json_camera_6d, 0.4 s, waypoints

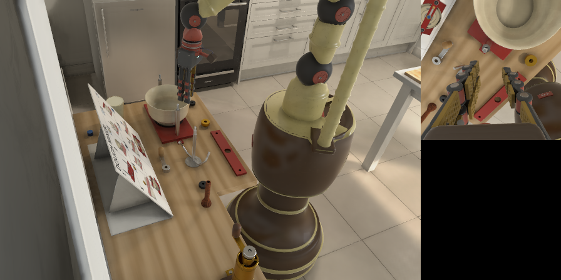R -82 -165 1248, -11 78 62, 43 -53 74, 36. Base. Camera 912, 7 -75 -66
{"arm": {"position": [-0.082, -0.165, 1.248], "rotation": [-0.898, -0.346, 0.273, 0.427, -0.527, 0.735], "gripper": 0.036}, "base": [0.000, 0.000, 0.000]}

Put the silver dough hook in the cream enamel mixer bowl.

{"arm": {"position": [-0.050, -0.070, 1.155], "rotation": [-0.898, -0.338, 0.281, 0.433, -0.577, 0.692], "gripper": 0.036}, "base": [0.000, 0.000, 0.000]}
